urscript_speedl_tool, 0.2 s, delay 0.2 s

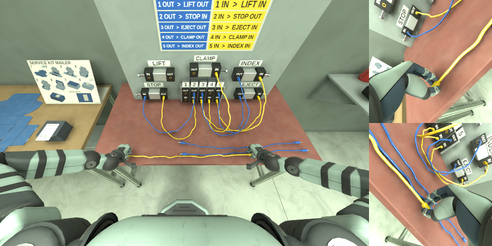R 368 701 287, 14 99 5, -3 -4 100, 9, tips 12 28 104, 20 50 105, 5 49 105, -8 34 51. L -311 699 283, -13 99 2, 0 2 -100, 9, tips 12 -25 104, 20 -46 106, 5 -47 105, -8 -34 54. Base. Head 0 54. Camera 1546, 0 81 58, 100 0 0

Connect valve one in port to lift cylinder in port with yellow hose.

speedl(in_tool([-0.002, 0.003, -0.003, 0.00, 0.00, 0.00]), a=5) # right
rq_move(255) # right
set_thumb([0.000, 0.000, 0.000]) # right
set_index([0.000, 0.000, 0.000]) # right
set_middle([0.000, 0.000, 0.000]) # right
set_ring([0.000, 0.003, -0.007]) # right
speedl(in_tool([0.000, 0.000, 0.000, 0.00, 0.00, 0.00]), a=5) # left
rq_move(255) # left
set_thumb([0.000, 0.000, 0.000]) # left
set_index([0.000, 0.005, -0.004]) # left
set_middle([0.000, 0.000, 0.000]) # left
set_ring([0.000, 0.000, -0.006]) # left
set_base([0.000, 0.000, 0.00])
set_head([0.00, 0.00])
